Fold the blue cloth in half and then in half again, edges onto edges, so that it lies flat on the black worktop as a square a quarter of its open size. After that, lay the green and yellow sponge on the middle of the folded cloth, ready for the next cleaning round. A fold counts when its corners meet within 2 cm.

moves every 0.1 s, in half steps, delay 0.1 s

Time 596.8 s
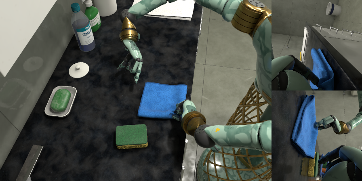C553 R481666392456570444564481426059t512491604i513588604m505537562e534618442 L520673354449582528476518405000t511466604i514451606m506462553e574606303

Rt500503501i500497501 Lt502491497
Rt500503501 Lt501498499i500503499m500500502
Lt501511501i499492500m500501506
Lt501519500i499485500m500501505
Lt501520500i499484500m500501507
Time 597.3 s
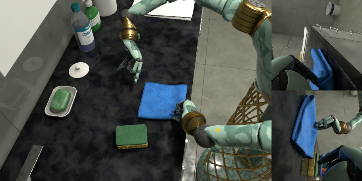C553 R481666392456570444564481426056t513493604i513586605m505537562e534618442 L520673354449582528476518405004t512471605i513447606m506463557e574606303

Lt501513499
Li500496500
Lt500501500
hold
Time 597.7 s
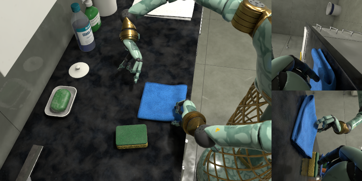C553 R481666392456570444564481426056t513493604i513586605m505537562e534618442 L520673354449582528476518405026t513487604i513434606m506464562e574606303

hold
R506496497503500499500 L505496499
R506484485504504498500 L505482499
R509468468507510495500 L505464499
R510450450512514491500 L508450498498498499500
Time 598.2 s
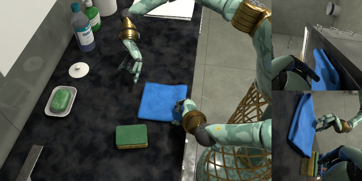C553 R481664389456572446562482424056t513493604i513586605m505537562e534618442 L520670354449582528476518405025t513487605i513434606m506464562e575605303

R512440435516520489500 L514440492499494495500
R513450419519526483500 L530440476496482486500
R513466406519530476500 L546444462493472480500e542430495
R513486399518532473500 L554450451492464474500e551428500
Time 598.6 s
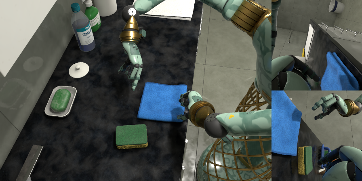C553 R483654375456582464547487413056t513493604i513586605m505537562e534613442 L525658350453586521486516402025t513487605i513434606m506464562e580593303

R513500394519534472500 L556454447491460472500e556428514
R513510394517534471500 L558456448489460471500e557432529
R511512398517534471500 L557458450489462471500
R510512408516532472500 L550462455492466474500
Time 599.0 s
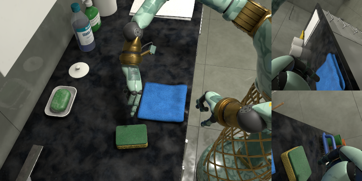C553 R485654353468594486522493403056t513493604i513586605m505537562e526600424 L537648338468595503518509402025t513487605i513434606m506464562e593576304

R508512419513528478500 L540470463494472478500
R508508440509522484500 L530478473496480484500
R507506460506514490500 L521486484495486488500
R507504481501506494500 L511494493
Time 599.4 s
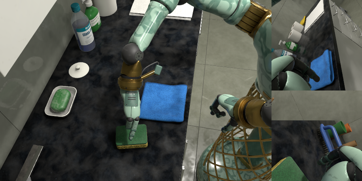C553 R486656338481598500503501400056t513493604i513586605m505537562e524595403 L545642330482598494537501407025t513487605i513434606m506464562e603568312

L505498499
hold
R504500500500500500500
R504502500
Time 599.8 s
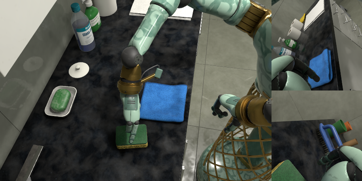C553 R487657336483599500502501400056t513493604i513586605m505537562e524595400 L545641330484599493539500408025t513487605i513434606m506464562e604567314

R504520500
R504540500
R503554499
R503556499
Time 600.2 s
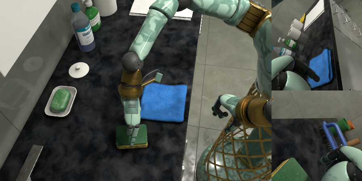C553 R487663336483599500502501400055t513493604i513586605m505537562e523597399 L546641330484599493538500408025t513487605i513434606m506464562e604567314

R504550500
R504538500
R504522500
hold
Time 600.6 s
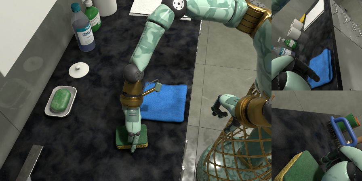C553 R487673336483599500502501400056t513493604i513586605m505537562e521603398 L545641330484599493538500408025t513487605i513434606m506464562e604567314

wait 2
R504498500
Rt500504500i500495500
Rt500512500i500487500
Ri500488500
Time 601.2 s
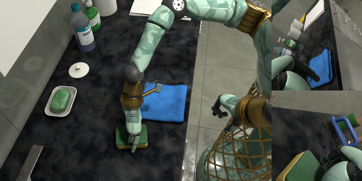C553 R487673336483599500502501400054t513494605i513584605m505537562e521604398 L546641330484599493538500408025t513487605i513434606m506464562e604567314

Rt500510500i500496500
Rt500504500i500496500
Rt500502500i500498500
Rt500505500i500493500
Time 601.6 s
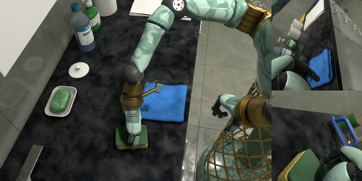C553 R487673336483599500502501400039t513504605i513575605m505537562e521604398 L546641330484599493538500408025t513487605i513434606m506464562e604567314

Rt500510500i500490500m500500497
R504496500t501512500i501488500
R506480501t501512500i501489500
R507460504t500511499i501489499m500500497
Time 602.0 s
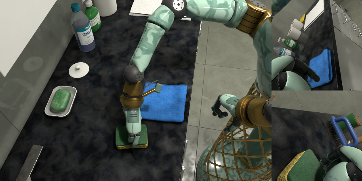C553 R487673336483599500502501400033t513508605i513570605m505537560e521604398 L546641330484599493538500408025t513487605i513434606m506464562e604567314

R515446514500504500500t500508499i500491499
R524440523500506500500i500493499m500500497
R522448522t500505500i500495500m500500497
R518464517502502501500t500504500i500496500m500500498
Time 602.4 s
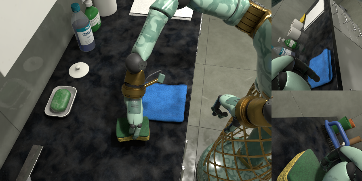C553 R489662339483599500499500400027t513512604i513566605m505537557e524595402 L545641330484599493538500408025t513487605i513434606m506464562e604567314

R511484509t500503500m500500501
Ri500496500m500500502
R503500499t500503500i500497500m500500503
Rm500500503
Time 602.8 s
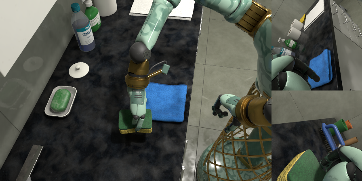C553 R491658341483598501498501400029t513510605i512567606m505537556e526591404 L546641330484599493538500408025t513487605i513434606m506464562e604567314

R504498500500502500500t500503500
Rm500500502
R509498508
R518498520500504500500i501497500m500500501e502498517
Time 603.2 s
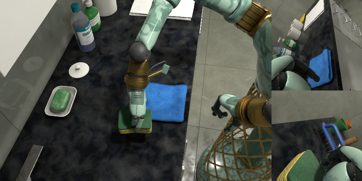C553 R491658341483599501497501400031t512509605i512568606m505537559e526591404 L546641330484599493538500408025t513487605i513434606m506464562e604567314

R531496534500508500500m500500501
R543496549500510500500
R551494563500512500500
R558492571500514500500t500503500
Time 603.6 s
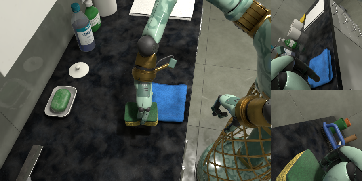C553 R496657349483599502493501400031t512509605i513569606m505537560e529586411 L545641330484599493538500408025t513487605i513434606m506464562e604567314

R561494573501516498500
R561498573503516499500
R551516560503514499500
R532542537t500506499i500494499
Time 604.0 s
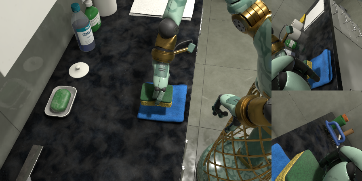C553 R508656364483599503481500402032t512508605i513569606m505537561e541577421 L546641330484599493538500408025t513487605i513434606m506464562e604567314

R515554518503504499500t500507499i500493499m500500499
R506548506m500500498
R504538500t500505500i500495500
R504530500i500496500
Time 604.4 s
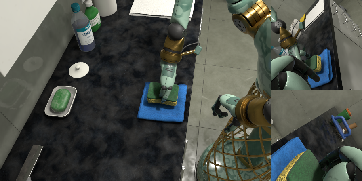C553 R512666370484599505477501403030t512510604i513568605m505537560e539578418 L545641330484599493538500408025t513487605i513434606m506464562e603567314

R506520501t500504500
Rt501504500i501496500m500500501
hold
hold
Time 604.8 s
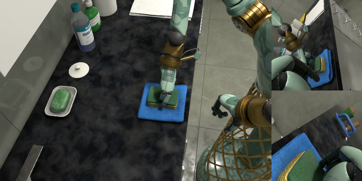C553 R512670370484599505477501403031t512509604i512568605m505537559e536580416 L546641330484599493538500408025t513487605i513434606m506464562e604567314

Rt500504500i500496500m500500501
hold
R501500498
R498500499t500504500i500496500m500500501
hold
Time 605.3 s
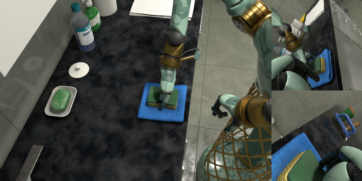C553 R512670370484599505477501403032t513509605i513569606m505537560e536580416 L546641330484599493538500408025t513487605i513434606m506464562e604567314

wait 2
Rt500502500i500498500
Rt500496501i500504501m500500501
Rt500489500i500511500
Rt500489500i500512500m500500501
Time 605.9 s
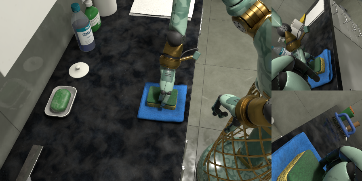C553 R512670370484599505477501403038t512505605i512573606m505537562e536580416 L546641330484599493538500408025t513487605i513434606m506464562e604567314

Rt500491499i500510499
Rt500496499i500505499
Ri500501500
Re497498489
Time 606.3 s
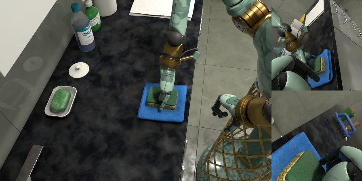C553 R512670370484599505477501403053t513495604i512584605m505537562e536580416 L546641330484599493538500408025t513487605i513434606m506464562e604567314

Re500494477
Re500492468
Re502490462
Re502490453
